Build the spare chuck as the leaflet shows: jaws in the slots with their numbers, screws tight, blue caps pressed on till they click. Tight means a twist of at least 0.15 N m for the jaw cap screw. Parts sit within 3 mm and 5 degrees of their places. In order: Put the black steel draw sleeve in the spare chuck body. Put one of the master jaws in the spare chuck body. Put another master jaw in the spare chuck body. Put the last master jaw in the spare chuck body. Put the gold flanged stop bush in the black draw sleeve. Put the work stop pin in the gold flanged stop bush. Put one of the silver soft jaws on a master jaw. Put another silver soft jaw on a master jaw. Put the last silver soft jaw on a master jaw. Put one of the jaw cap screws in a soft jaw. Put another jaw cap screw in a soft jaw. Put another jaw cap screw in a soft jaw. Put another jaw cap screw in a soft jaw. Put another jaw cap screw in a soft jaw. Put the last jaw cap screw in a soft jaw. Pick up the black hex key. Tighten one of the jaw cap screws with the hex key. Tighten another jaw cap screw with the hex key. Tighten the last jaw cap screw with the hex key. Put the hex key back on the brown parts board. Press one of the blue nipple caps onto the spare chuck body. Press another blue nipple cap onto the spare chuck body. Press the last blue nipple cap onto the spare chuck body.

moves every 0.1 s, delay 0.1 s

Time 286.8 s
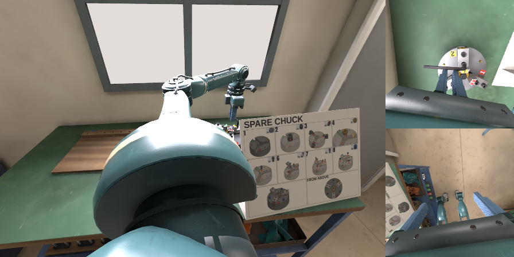C534 R615543228500600500517500401110e591521165 L554597410500600499506499400013e499549362 E580534

L532499471
L515500459
L491500460
L472500468
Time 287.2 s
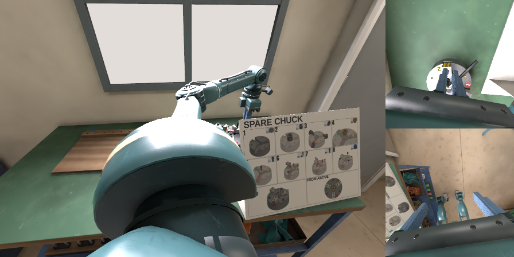C534 R615543228500600500517500401110e591521165 L564597397500600500506500400013e495548362 E580534

L460500486
L457500505
L468500526
L484500540
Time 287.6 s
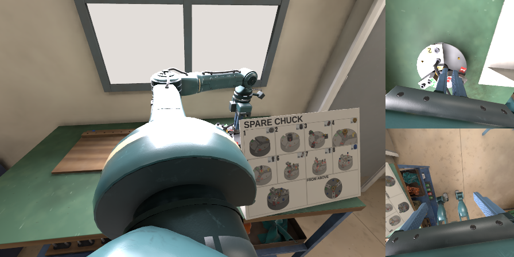C534 R615543228500600500517500401110e591521165 L548597395500600500506500400013e481537360 E580534

L506500542
L525500535
L539501515e552527503
L543501495
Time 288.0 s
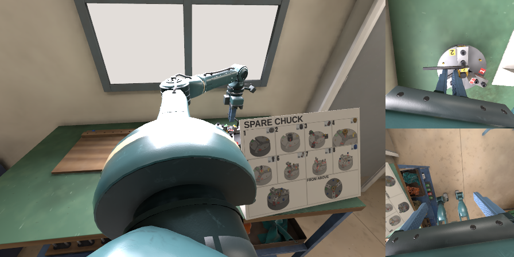C534 R615543228500600500517500401110e591521165 L553597410500600499506499400013e498549362 E580534

L535499476
L519500462
L496500459
L477500464
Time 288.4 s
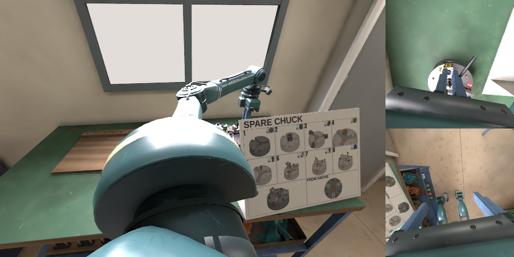C534 R615543228500600500517500401110e591521165 L564597398500600500506500400013e496549362 E580534

L462500481
L457500500
L464500522
L479499538
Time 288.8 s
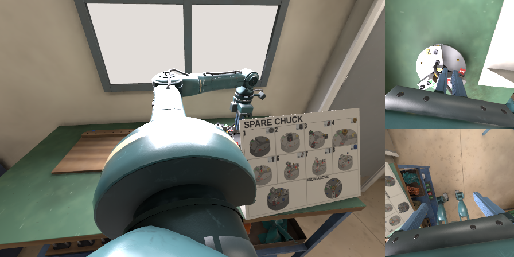C534 R615543228500600500517500401110e591521165 L549597394500600500506500400013e481538360 E580534

L501500543
L521500537
L536501519
L543501502
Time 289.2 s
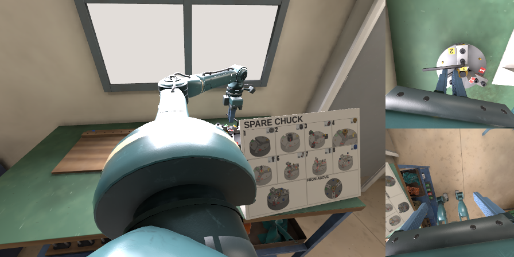C534 R615543228500600500517500401110e591521165 L551597410500600499506499400013e496549362 E580534

L535500492
L521500488e511502499
L509500492e501498500
hold
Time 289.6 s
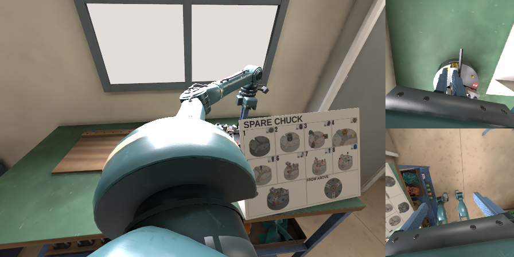C534 R615543228500600500517500401110e591521165 L564598407500600500506500400013e504552361 E580534

hold
hold
L496492502500500500505
L491486503
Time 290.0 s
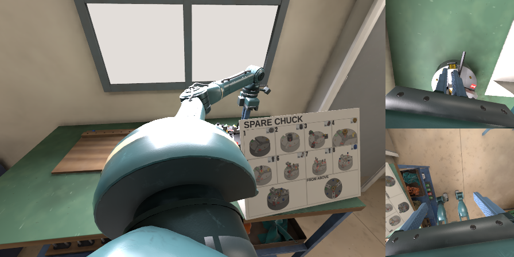C534 R615543228500600500517500401110e591521165 L564596407500600500506500400017e504551361 E580534

L487486495
L487491486
L487497484
L490503488
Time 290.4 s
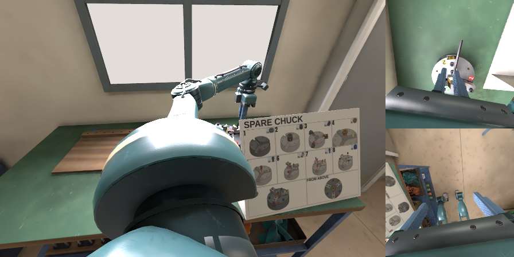C534 R615543228500600500517500401110e591521165 L558592403500600500506500400018e495547362 E580534

L495511494
L499517498
L500512500
hold
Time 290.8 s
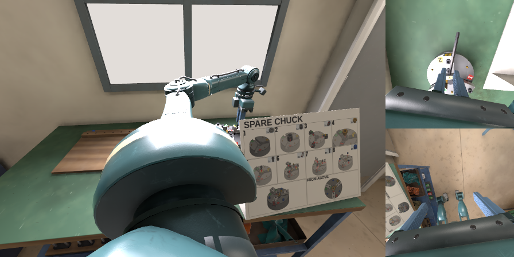C534 R615543228500600500517500401110e591521165 L557597401500600500506500400018e492546362 E580534

L500500500
hold
hold
L500500500500500500483
hold
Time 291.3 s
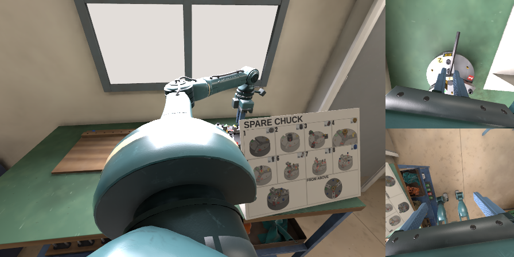C534 R615543228500600500517500401110e591521165 L557597401500600500506500400014e492546362 E580534

hold
hold
hold
hold
L500500500500508500500
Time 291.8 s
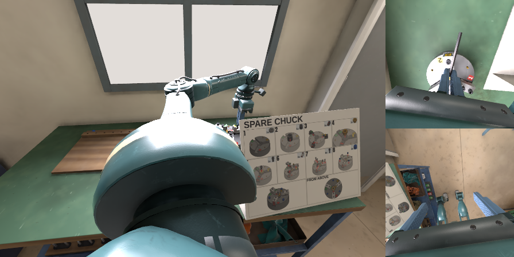C534 R615543228500600500517500401110e591521165 L557597401500600500506500400006e492546362 E580534

L500500499500521500500
L499500499500530500500
L499500499500533500500
L499500499501534500500
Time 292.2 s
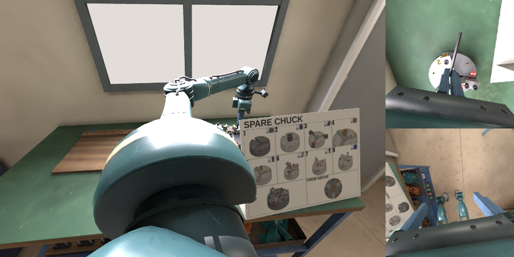C534 R615543228500600500517500401110e591521165 L557597401500600499473499404006e492546362 E580534

L499500499501534501500
L499500500501535501500
L499500500501535501500
L499500500502528500500
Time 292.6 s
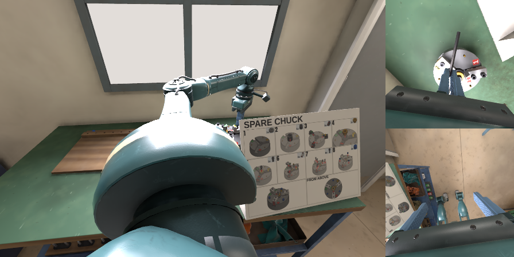C534 R615543228500600500517500401110e591521165 L556597400500600498430499428006e491546362 E580534

L500500500502515500500
hold
hold
L500500500501510500500
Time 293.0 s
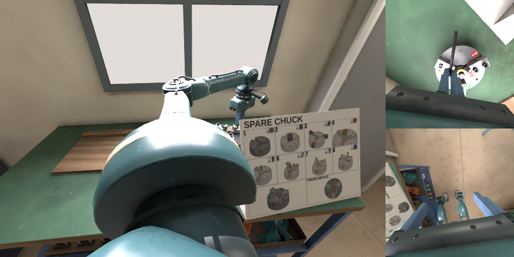C534 R615543228500600500517500401110e591521165 L556597400500600499419499441006e491546362 E580534

L500500500501516500500
L500500500501513500500
hold
hold
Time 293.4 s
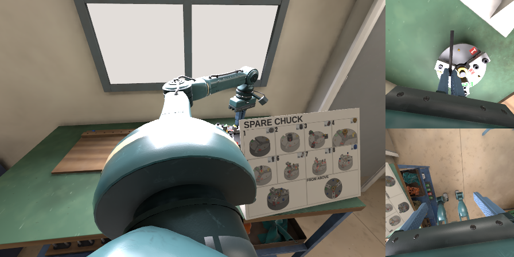C534 R615543228500600500517500401110e591521165 L556597400499600499412499453008e491546362 E580534

L500501500501488499500
L501500500501476499500
L501500500500481500500
L501499500500491500500
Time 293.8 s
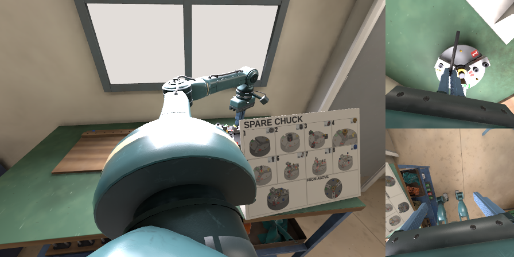C534 R615543228500600500517500401110e591521165 L556597400500600500425500434006e491546362 E580534

L499493500500496499500
L496486501500494499500
L483487503500480500500
L471492505499467500500
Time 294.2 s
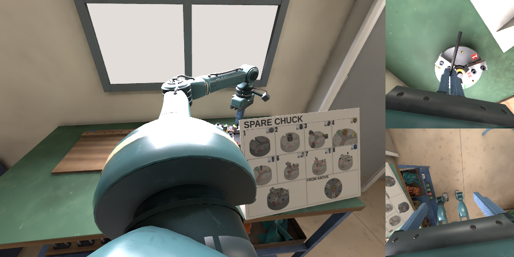C534 R615543228500600500517500401110e591521165 L554594400500600500433500426006e488544362 E580534

L467496505499464500500
L471498505500468500500
L481500503500478500500e485491496
L490500502499488500500
